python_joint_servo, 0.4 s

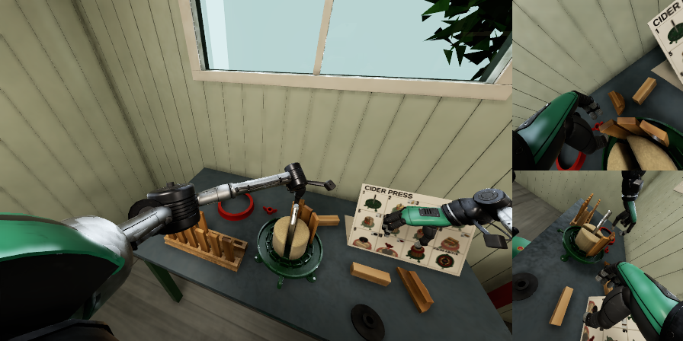R joints 55 32 -40 46 86 -84 -83, 563 -266 271, 0 0 -100, 13 99 0, 65, tips 15 6 124, 21 87 126, 4 87 126, -13 87 122, -27 89 109. L joints 58 22 -69 73 28 -65 58, 613 80 265, 2 0 -100, -100 -8 -2, 36, tips 14 -21 124, 23 -72 125, 6 -72 126, -10 -40 66, -21 -39 59. Torso joints 435. Base. Camera 82 34 771, 75 32 -58, 39 -92 0
right.servo_j([0.965, 0.552, -0.691, 0.808, 1.494, -1.460, -1.456])
right.gripper.move(0.065)
right.move_thumb(0.015, 0.006, 0.124)
right.move_index(0.021, 0.087, 0.126)
right.move_middle(0.004, 0.087, 0.126)
right.move_ring(-0.013, 0.087, 0.122)
right.move_little(-0.027, 0.089, 0.109)
left.servo_j([1.016, 0.381, -1.198, 1.268, 0.489, -1.136, 1.011])
left.gripper.move(0.036)
left.move_thumb(0.014, -0.021, 0.124)
left.move_index(0.023, -0.072, 0.125)
left.move_middle(0.006, -0.072, 0.126)
left.move_ring(-0.010, -0.040, 0.066)
left.move_little(-0.021, -0.039, 0.059)
torso.move(0.435)
base.move(0.000, 0.000, 0.000)

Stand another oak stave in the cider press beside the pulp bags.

right.servo_j([0.964, 0.553, -0.691, 0.811, 1.494, -1.460, -1.455])
right.move_thumb(0.015, 0.006, 0.125)
right.move_ring(-0.013, 0.088, 0.122)
right.move_little(-0.027, 0.088, 0.109)
left.servo_j([0.998, 0.518, -1.153, 1.376, 0.541, -1.136, 0.954])
left.move_thumb(0.015, -0.021, 0.124)
left.move_little(-0.021, -0.038, 0.059)
